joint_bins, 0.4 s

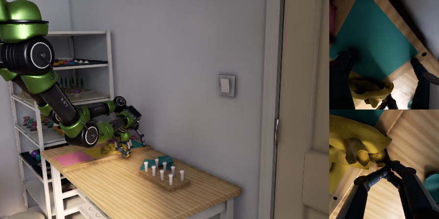R joints -25 28 68 41 -95 71, 581 94 809, 21 15 -97, 67 -75 3, 0, tips 0 6 140, 12 9 150, -12 -7 142. L joints 4 32 63 -146 73 -60, 695 212 811, 1 1 -100, 62 -78 0, 124, tips 0 70 145, 12 -71 145, -12 -72 145. Torso joints 600. Base. Camera -204 -1303 1383, 59 78 -21, 80 -60 -3

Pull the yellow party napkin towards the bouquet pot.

128 127 131 128 127 128 0 128 128 128 128 128 128 128 128 128 128 128 128 128 128 128 221 128 128 128 128 128 128 128 128 128 128 128 128 128
